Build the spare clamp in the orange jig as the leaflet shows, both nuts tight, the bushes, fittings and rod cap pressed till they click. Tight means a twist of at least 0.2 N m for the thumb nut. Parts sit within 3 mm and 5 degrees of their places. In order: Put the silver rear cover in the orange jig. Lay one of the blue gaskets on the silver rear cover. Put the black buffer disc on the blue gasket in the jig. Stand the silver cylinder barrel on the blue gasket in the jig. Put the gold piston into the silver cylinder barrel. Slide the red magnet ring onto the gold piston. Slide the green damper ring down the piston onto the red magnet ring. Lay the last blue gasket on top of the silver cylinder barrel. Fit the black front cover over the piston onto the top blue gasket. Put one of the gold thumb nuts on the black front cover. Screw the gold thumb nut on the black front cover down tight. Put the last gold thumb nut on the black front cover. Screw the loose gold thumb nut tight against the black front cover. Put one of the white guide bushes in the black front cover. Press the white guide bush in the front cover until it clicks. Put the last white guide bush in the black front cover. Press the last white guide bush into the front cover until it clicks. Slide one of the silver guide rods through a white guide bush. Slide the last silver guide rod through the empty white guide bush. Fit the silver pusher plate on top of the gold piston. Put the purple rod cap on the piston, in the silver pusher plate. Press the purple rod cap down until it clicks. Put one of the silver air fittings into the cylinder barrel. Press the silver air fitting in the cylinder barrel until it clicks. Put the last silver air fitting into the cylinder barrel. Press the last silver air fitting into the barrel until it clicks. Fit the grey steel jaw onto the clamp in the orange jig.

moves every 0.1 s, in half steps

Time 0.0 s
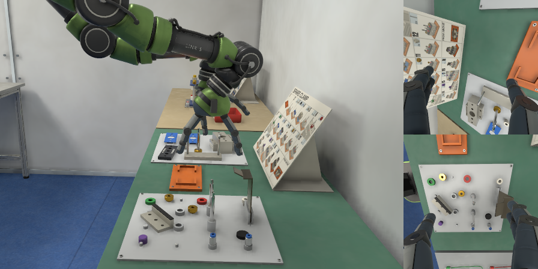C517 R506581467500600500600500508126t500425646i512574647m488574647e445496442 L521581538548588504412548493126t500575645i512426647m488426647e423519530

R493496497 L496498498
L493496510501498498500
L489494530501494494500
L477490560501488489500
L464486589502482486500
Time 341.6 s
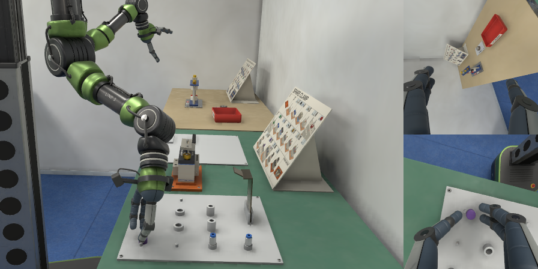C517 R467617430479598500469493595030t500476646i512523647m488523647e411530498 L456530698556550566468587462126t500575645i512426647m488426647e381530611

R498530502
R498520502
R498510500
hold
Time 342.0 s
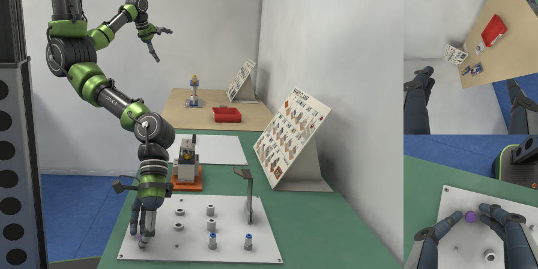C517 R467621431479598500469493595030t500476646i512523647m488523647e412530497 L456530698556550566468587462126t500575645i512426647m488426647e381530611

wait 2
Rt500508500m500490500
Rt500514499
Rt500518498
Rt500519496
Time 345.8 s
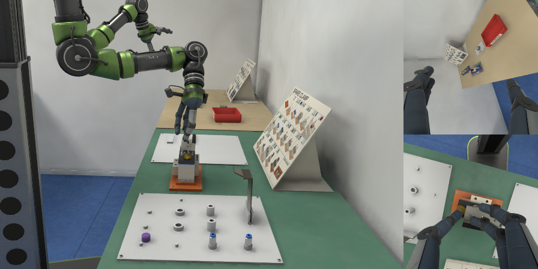C517 R488586519480598499469494595021t500475649i512523647m488504643e414530505 L456531698556550566468587462126t500575645i512426647m488426647e381530611

R509516549
R504516522
hold
hold
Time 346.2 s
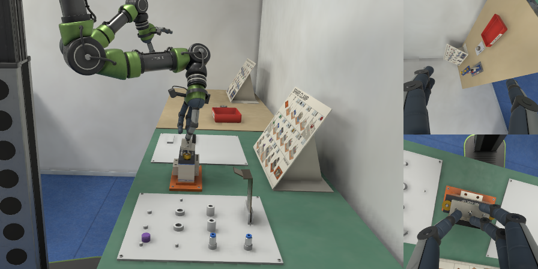C517 R490588527479598500469494595021t500475649i512523647m488504643e418529507 L456531698556550566468587462126t500575645i512426647m488426647e381530611

hold
hold
hold
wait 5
R494484481500508498500t500504497i500497500m500516504
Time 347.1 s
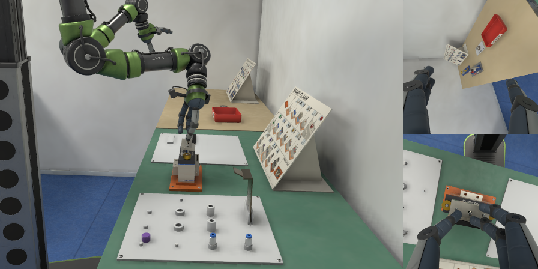C517 R490588527479598500469493595021t500475649i512523647m488504643e418529507 L456531698556550566468587462126t500575645i512426647m488426647e381530611

R489472459500518498500t500501497i500500499m500519504
R480480422499534496500m500517503
R474498393497546494500i500501500
R469520374497554494500
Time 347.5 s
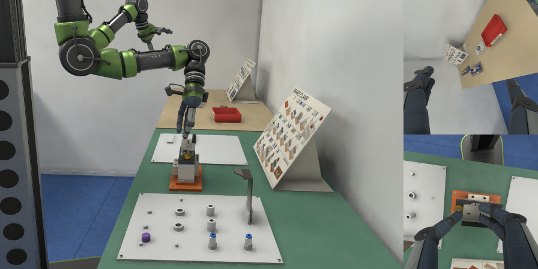C517 R488585518481598503483494598029t500476646i512523646m488522647e414530504 L456531698556550566468587462126t500575645i512426647m488426647e381530611

R468532368497558494500
R467542366497558496500
R467544366497558496500
R467546366500558498500
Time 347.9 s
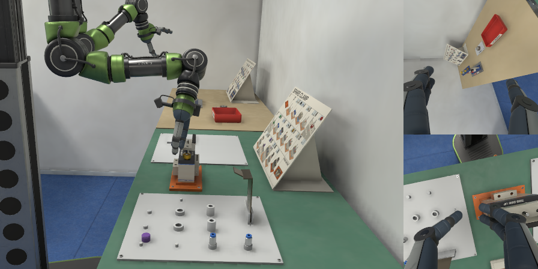C517 R483591496485599508515495599030t500476646i512523647m488523647e408530502 L456530698556550566468587462126t500575645i512426647m488426647e381530611

R467546366500558498500
R467546366500560498500
R467546366500560498500
R467546366500558500500
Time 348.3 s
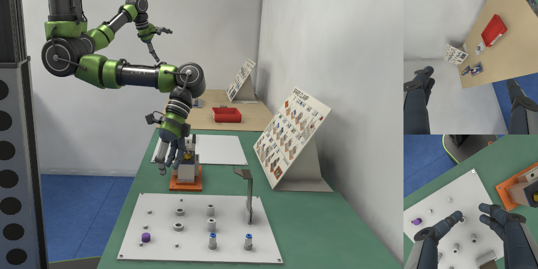C517 R478599475490599513547493588030t500476646i512523647m488523647e409530501 L456531698556550566468587462126t500575645i512426647m488426647e381530611

R467546366500558500500
R469546365500558502500
R469546365502558502500
R469544365503558504500
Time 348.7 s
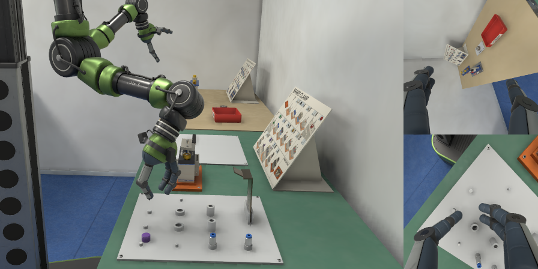C517 R473606454494598517573493568030t500476646i512523647m488523647e416529496 L456531698556550566468587462126t500575645i512426647m488426647e381530611

R468544372503556504500
R475542397503544504500
R481540428502532502500
R489528459
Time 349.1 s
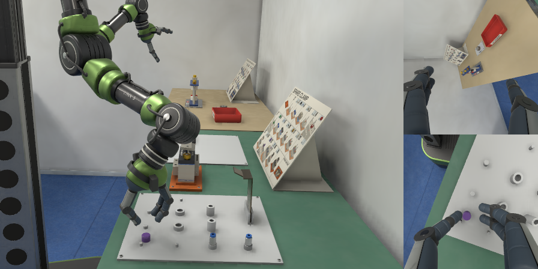C517 R470614436497598521588492546030t500476646i512523647m488523647e426527485 L456530698556550566468587462126t500575645i512426647m488426647e381530611

hold
R497504494498502500500
hold
hold
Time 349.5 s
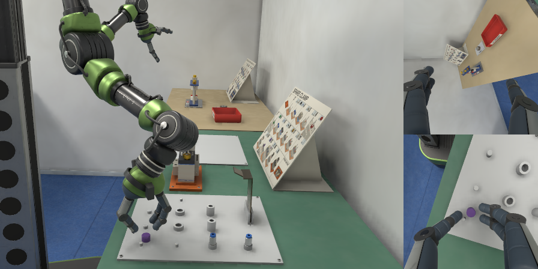C517 R469616433498598521590493543030t500476646i512523647m488523647e427526483 L456530698556550566468587462126t500575645i512426647m488426647e381530611

hold
hold
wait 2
R501512504
R501524506
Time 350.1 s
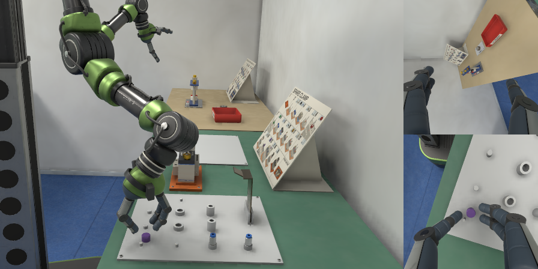C517 R469617434498598521590493543030t500476646i512523647m488523647e427526483 L456530698556550566468587462126t500575645i512426647m488426647e381530611

R503532504
R500528502
R500518500
R498510502
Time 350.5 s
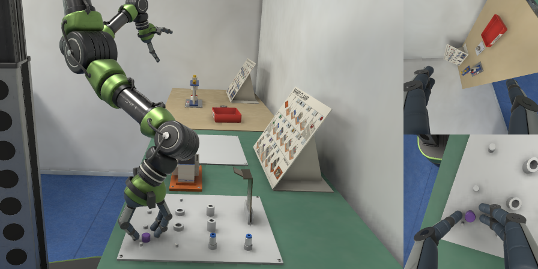C517 R469621434498598521590493543030t500476646i512523647m488523647e429525481 L456530698556550566468587462126t500575645i512426647m488426647e381530611

hold
hold
hold
Rt500507500m500490500
hold
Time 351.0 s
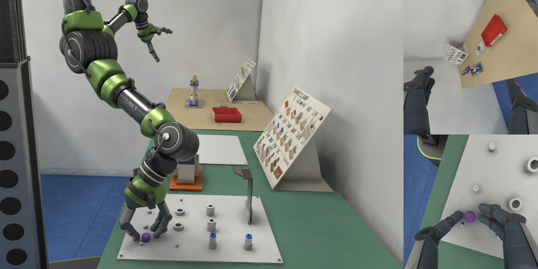C517 R469621434498598521590493543025t500479646i512523647m488519647e430525481 L456530698556550566468587462126t500575645i512426647m488426647e381530611

hold
Rt500502500
Rm500497499
Rt500501500m500495499
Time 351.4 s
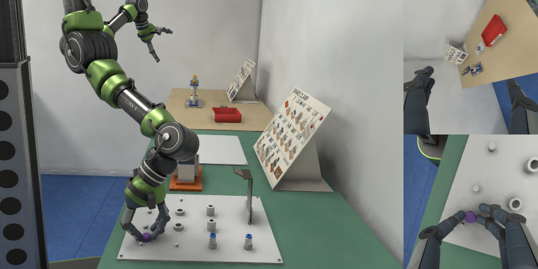C517 R469621434498598521590493543020t500482646i512523647m488515647e430525481 L456530698556550566468587462126t500575645i512426647m488426647e381530611

Rt500502499m500494498
Rt500503499m500493498
Rt500504498m500493497
hold
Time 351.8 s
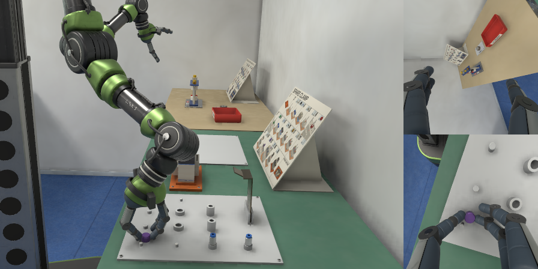C517 R469621434498598521590493543018t500482645i512523647m488513647e430525481 L456530698556550566468587462126t500575645i512426647m488426647e381530611

hold
R499478504500498500500
R501458516500494500500
R509442549498478498500
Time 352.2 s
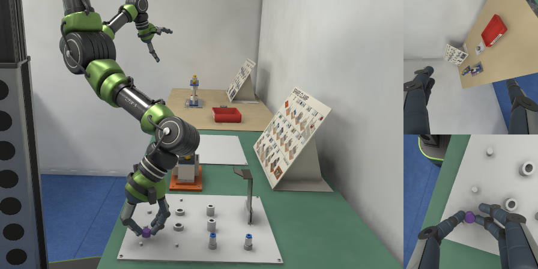C517 R470618435497598521589493545018t500482645i512523647m488513647e428526483 L456530698556550566468587462126t500575645i512426647m488426647e381530611

R515436585496464499500
R523438616495450497500
R526442631495444497500
R527446637495440497500
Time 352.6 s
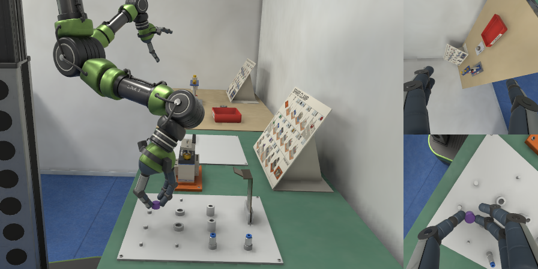C517 R474608453494599516574494567018t500482645i512523647m488513647e419529495 L456531698556550566468587462126t500575645i512426647m488426647e381530611

R527450639498438498500
R527450639498436498500
R528452641500436500500
R528450641500438500500
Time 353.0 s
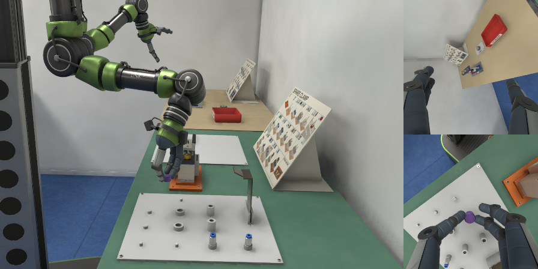C517 R478600475489599511546496589018t500482645i512523647m488513647e410530501 L456530698556550566468587462126t500575645i512426647m488426647e381530611

R528452641500438502500
R528450641502438502500
R528452641503438504500
R528452641503438504500
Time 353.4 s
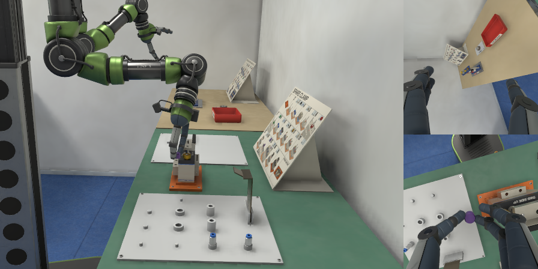C517 R483592498485599506514496599018t500482645i512523647m488513647e408530502 L456531698556550566468587462126t500575645i512426647m488426647e381530611

R530452641503438504500
R530456641505436505500
R529464637505438505500
R522488610505452505500
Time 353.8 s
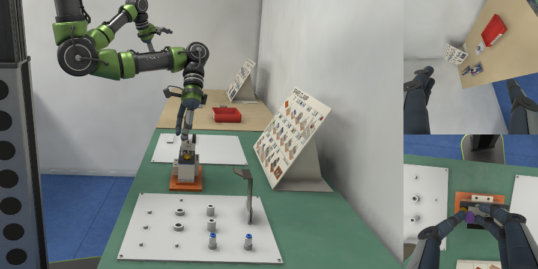C517 R488586520481598501479495598018t500482645i512523647m488513647e414530504 L456531698556550566468587462126t500575645i512426647m488426647e381530611

R514508577505466503500
R508516541503482504500
hold
hold
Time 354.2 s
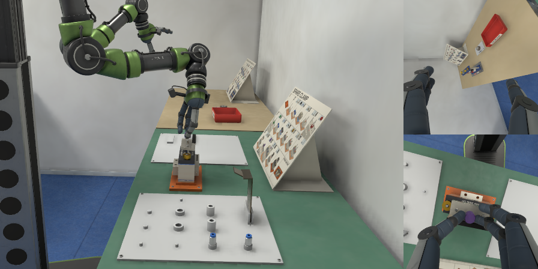C517 R490588527479598500469494595018t500482645i512523647m488513647e418529507 L456531698556550566468587462126t500575645i512426647m488426647e381530611

hold
R498500498502500500500
hold
hold
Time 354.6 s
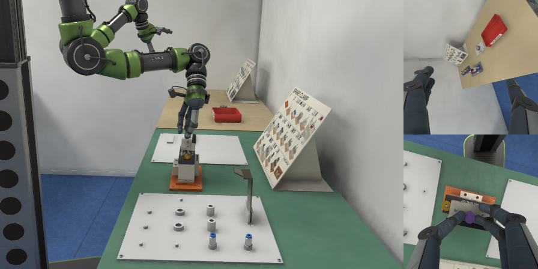C517 R489588527479598500469493595018t500482645i512523647m488513647e418529507 L456531698556550566468587462126t500575645i512426647m488426647e381530611

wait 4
R498506500504500499500
R498510500508500499500
hold
R498506498506500499500
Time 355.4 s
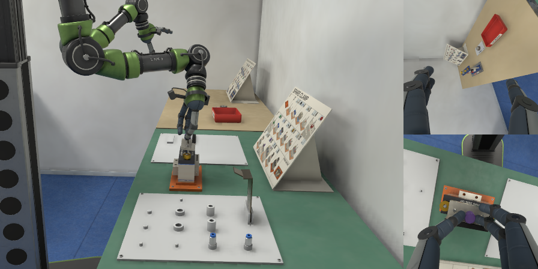C517 R489589528479598503469490595018t500482645i512523647m488513647e417529506 L456531698556550566468587462126t500575645i512426647m488426647e381530611

R498506498
R498510498
R500514498
R500516498
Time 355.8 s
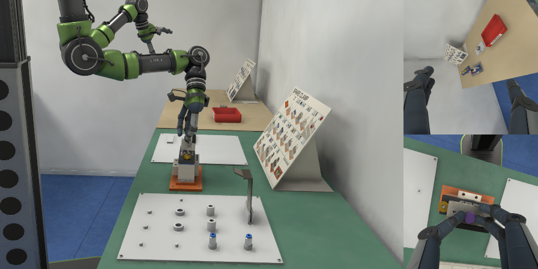C517 R489591527479598504469489594018t500482645i512523647m488513646e417529506 L456531698556550566468587462126t500575645i512426647m488426647e381530611

R500512498
hold
hold
hold
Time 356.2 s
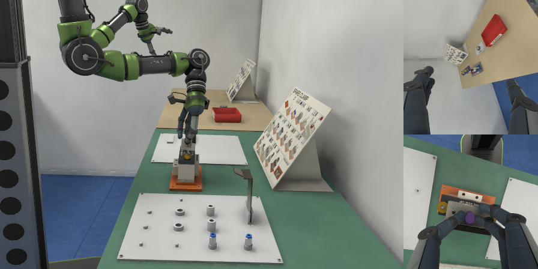C517 R490592527479598504469489594018t500482645i512523647m488513646e417529506 L456531698556550566468587462126t500575645i512426647m488426647e381530611

Rt500500501m500501500
Rt500500501m500501500
Rt500499500i500501500
Rt500498499i500503500m500501500
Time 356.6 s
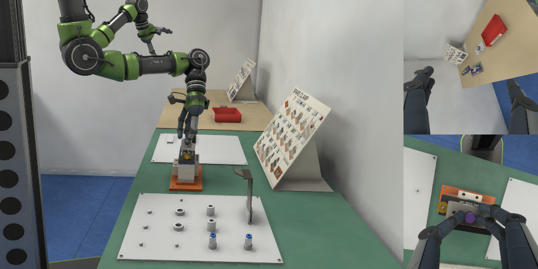C517 R490592527480598504469489594020t500481646i512523647m488514647e417529506 L456531698556550566468587462126t500575645i512426647m488426647e381530611

Rt500497499m500502500
Ri500501500
R498498500i500497500m500505500
Rt500499500m500506500
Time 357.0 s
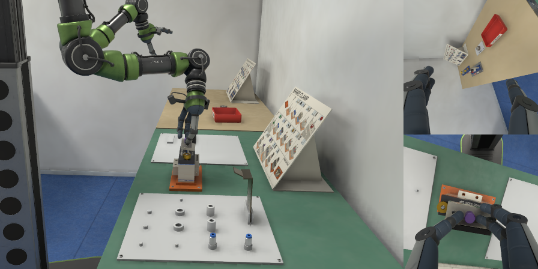C517 R490592527479598504469489594025t500479645i512525647m488516647e417529506 L456531698556550566468587462126t500575645i512426647m488426647e381530611

hold
hold
R498496498
R498484498
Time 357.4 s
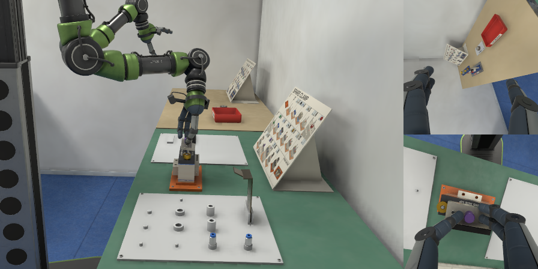C517 R489592528480598504469489594026t500478645i512522647m488521647e417529506 L456531698556550566468587462126t500575645i512426647m488426647e381530611

R498472500t500499501
R498470513
R501478526
R501492530
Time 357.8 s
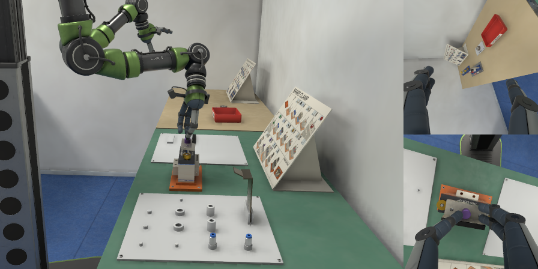C517 R489588529480598504469489594027t500477646i512522647m488521647e417529506 L456531698556550566468587462126t500575645i512426647m488426647e381530611

R501504526500500502500
R499514516
R497518507
R496522503
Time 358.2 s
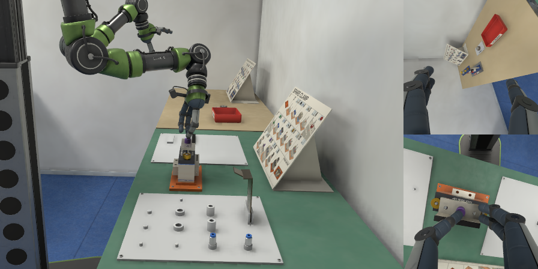C517 R490589532479598504469490595027t500477645i512522647m488521647e419529508 L456530698556550566468587462126t500575645i512426647m488426647e381530611

R496526501t500501500
R496526501
hold
R494524503
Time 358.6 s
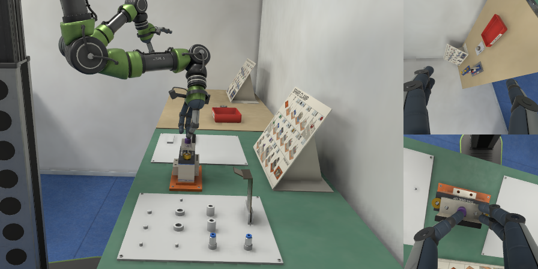C517 R490589532480598503469491595026t500479644i512522647m488521647e420529508 L456530698556549566468587462126t500575645i512426647m488426647e381530611

R494520503t500498502
R494508503505500503500
R494494503
R494482503t500498503
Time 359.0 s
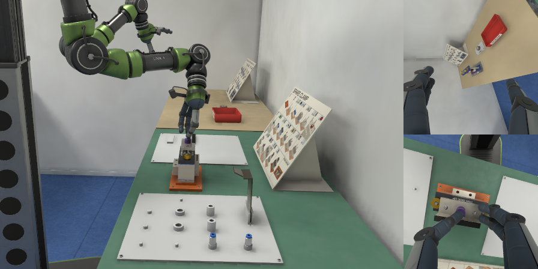C517 R490588533480598503469491595028t500477645i512522647m488521647e420529508 L456531698556550566468587462126t500575645i512426647m488426647e381530611

R496476501
R496476499t500500501
Rt500501499
hold
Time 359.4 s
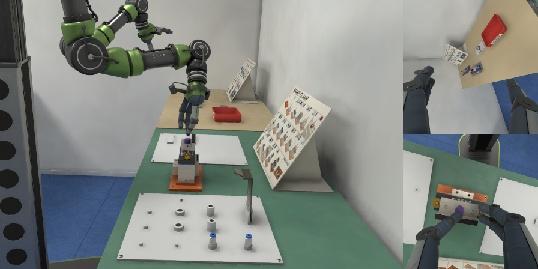C517 R490585533479598504469489595028t500477646i512522647m488521647e419529508 L456531698556550566468587462126t500575645i512426647m488426647e381530611

hold
hold
hold
hold
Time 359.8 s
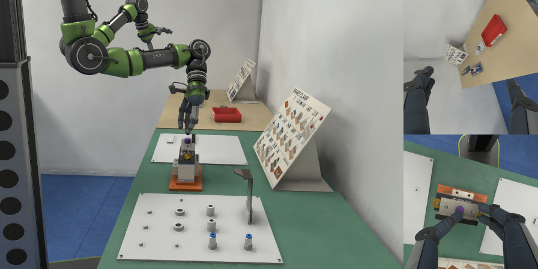C517 R490585533479598505469489595027t500477646i512522647m488521647e419529508 L456531698556550566468587462126t500575645i512426647m488426647e381530611

hold
R500500498
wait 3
R500484480500500498500t500503499i500498499m500498499
R505470458499500494500t500507498i500495499m500495499
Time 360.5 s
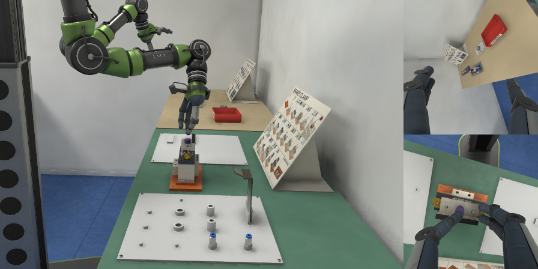C517 R490585532479598504469489595027t500478646i512522647m488521647e419529507 L456531698556550566468587462126t500575645i512426647m488426647e381530611

R508474421500498490500t500503499i500498499m500497499
R511492392499498486500t500506498i500495499m500495499
R513512372499498482500t500497501i500501501m500501501
R516524365497498482500i500501501m500502501
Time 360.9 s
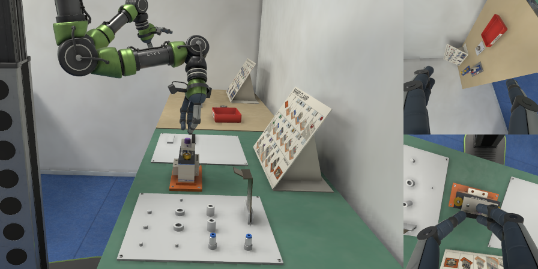C517 R492583518485599504468491594017t500483644i512518646m488517646e413530503 L456531698556550566468587462126t500575645i512426647m488426647e381530611

R516532363496498480500
R518534363496498480500
R516538363496498480500
R516538363496498480500
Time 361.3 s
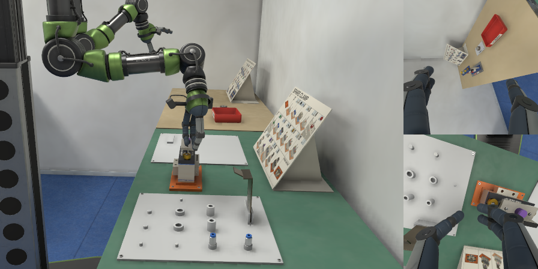C517 R495588496495600503466495594023t500479645i512519647m488519647e406530501 L456531698556550566468587462126t500575645i512426647m488426647e381530611

R516538363496498480500
R516538363496498480500
R516538363496498480500
R516538363496500480500
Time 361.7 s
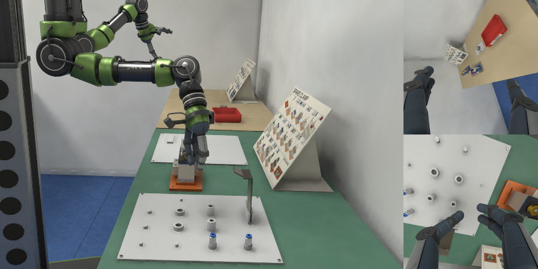C517 R498594477504600503465499594023t500479645i512519647m488520647e404530502 L456530698556550566468587462126t500575645i512426647m488426647e381530611

R518538363496500480500
R518538363496498480500
R518538363496498480500
R516538363496498480500
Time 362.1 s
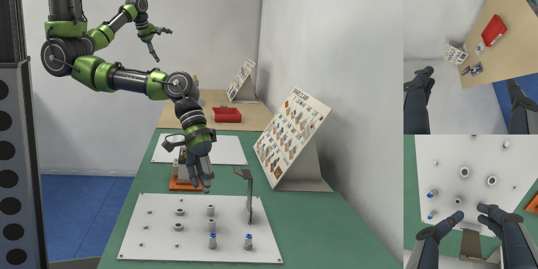C517 R502601452515599502464504593023t500479645i512519647m488520647e409530501 L456531698556550566468587462126t500575645i512426647m488426647e381530611

R516536363496500480500
R515536369497500482500
R513536394497500484500
R509536425
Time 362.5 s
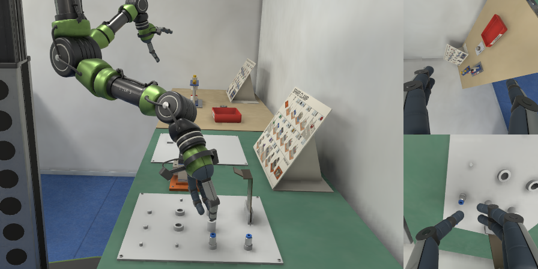C517 R505607431525597501464508593023t500479645i512519647m488520647e417529494 L456530698556550566468587462126t500575645i512426647m488426647e381530611

R505526458497500492500
R501514482497500496500
hold
hold
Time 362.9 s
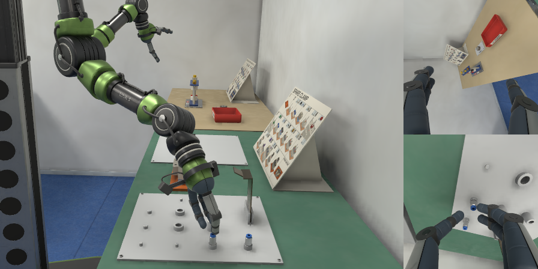C517 R506610426528596500465510593023t500479645i512519647m488520647e420529492 L456530698556550566468587462126t500575645i512426647m488426647e381530611

hold
hold
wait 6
R498498502
hold
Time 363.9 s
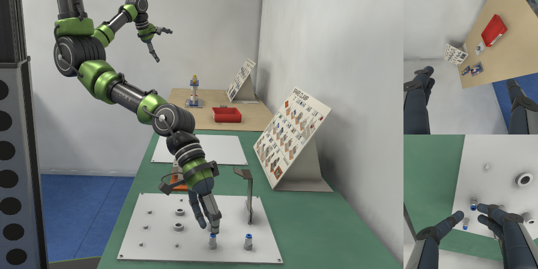C517 R506610426528596500465510593023t500479645i512519647m488520647e420529492 L456530698556550566468587462126t500575645i512426647m488426647e381530611

hold
hold
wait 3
R496520503
R497540505
